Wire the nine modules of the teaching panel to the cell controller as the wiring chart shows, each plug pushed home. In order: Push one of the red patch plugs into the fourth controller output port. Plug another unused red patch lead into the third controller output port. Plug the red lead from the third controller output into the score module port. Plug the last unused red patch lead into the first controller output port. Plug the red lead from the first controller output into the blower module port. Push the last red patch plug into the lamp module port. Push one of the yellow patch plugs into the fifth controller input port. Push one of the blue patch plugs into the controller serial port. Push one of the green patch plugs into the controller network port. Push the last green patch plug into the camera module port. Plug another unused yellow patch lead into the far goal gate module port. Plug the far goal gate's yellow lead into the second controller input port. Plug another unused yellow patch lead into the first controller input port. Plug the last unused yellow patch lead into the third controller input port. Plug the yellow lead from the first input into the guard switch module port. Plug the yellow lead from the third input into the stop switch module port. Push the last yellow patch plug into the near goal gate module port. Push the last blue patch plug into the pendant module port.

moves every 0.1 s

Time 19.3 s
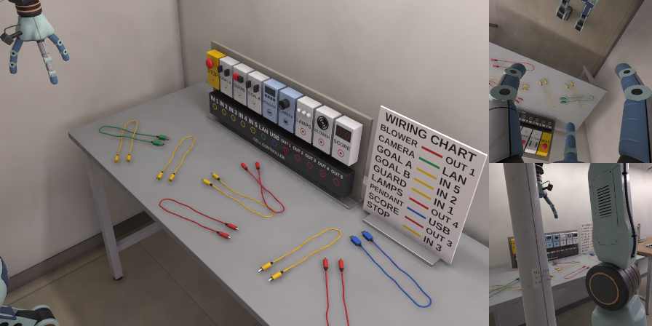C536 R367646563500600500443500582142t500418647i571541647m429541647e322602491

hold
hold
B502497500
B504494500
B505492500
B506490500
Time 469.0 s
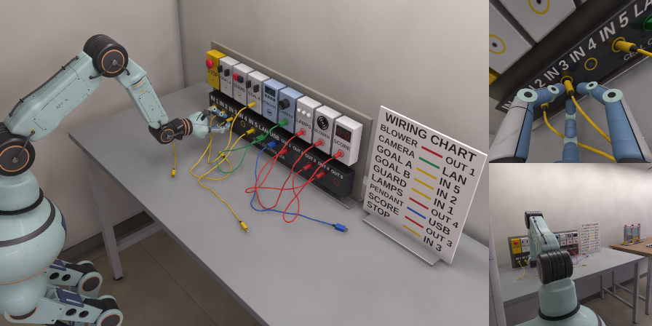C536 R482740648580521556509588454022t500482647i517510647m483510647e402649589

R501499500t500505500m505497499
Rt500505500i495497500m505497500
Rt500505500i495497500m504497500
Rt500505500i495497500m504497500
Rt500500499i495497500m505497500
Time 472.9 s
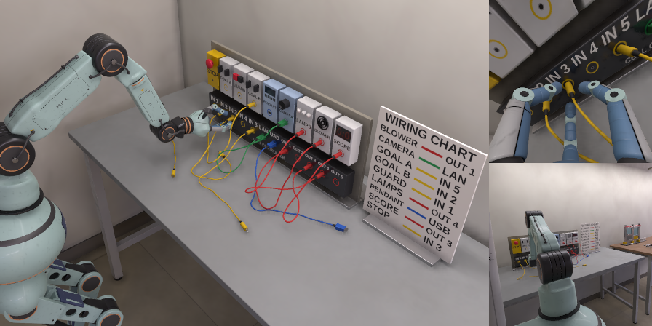C536 R483738648581521556509588454033t500477647i520512647m477514647e402648589

R490479490501503500500m502499501
R487477487503506501500t500501500i499499500m504498500
R485482486505510502500t500504499i495497498m505497498
R486488486507514503500t500501500i499499500m502499499
R486492487507516503500t500504499i495497498m505497498
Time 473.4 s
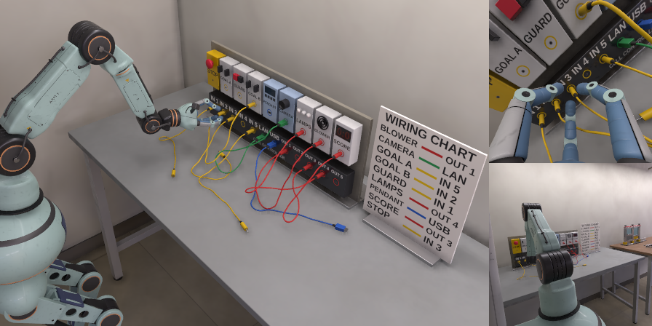C536 R476729640588519543499592461026t500479646i517510646m481511646e395638587

R487493487507517502500t500499500i501500500m500500501
R487494487507517502500t500503499i496498499m504498499
R488494488506517501500t500500501i501501501m500500501
R487494487506517501500t500502499i498499499m503498498
R487495487506517501500t500499501i502501501m499500501
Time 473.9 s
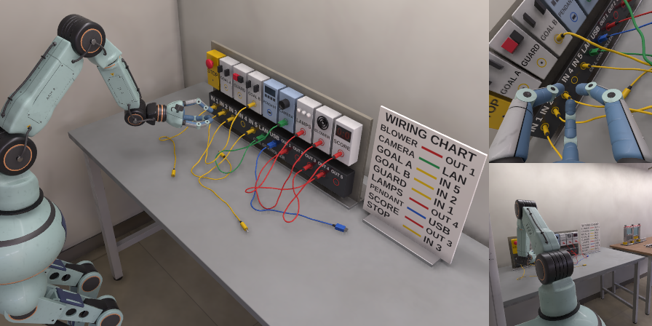C536 R469725632597518517486596475021t500481646i515509645m484510646e387635591

R486496486506518501500t500503499i496498499m504498499
R484499485506518501500t500501501i501500501m500500501
R484501485505518502500t500502499i497498499m503498499
R484502486505518502500t500499501i502501501m499501501
R484502486505518501500t500503499i497498499m504498499
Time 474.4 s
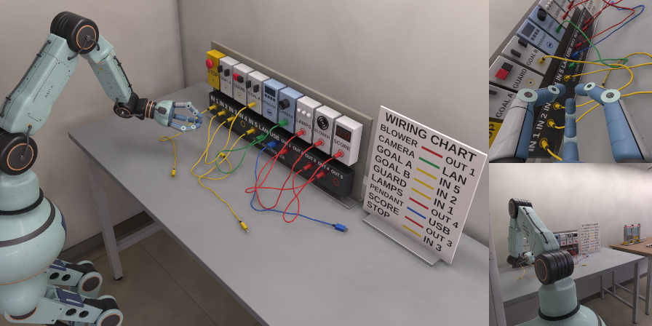C536 R460725623597521487478597492019t500482646i515508646m485509646e381634595

R485502485505518501500t500499501i501501501m499501501
R486502486505517502500t500503499i496498499m504498499
R487502486505518502500t500499501i501501501m499500501
R488502487505518502500t500503499i497498499m503498499
R488503488505517502500t500500501i502501501m498501501
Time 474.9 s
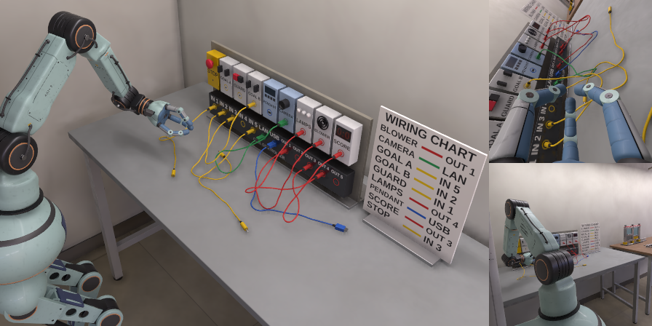C536 R453726614587527459475596509014t500484646i513507646m487507646e379635598

R489504488505517502500
R491505490505517502500t500499500i501500500m500500501
R493506492505517502500i501500500m499500500
R495507493505517502500
R496508494506517502500
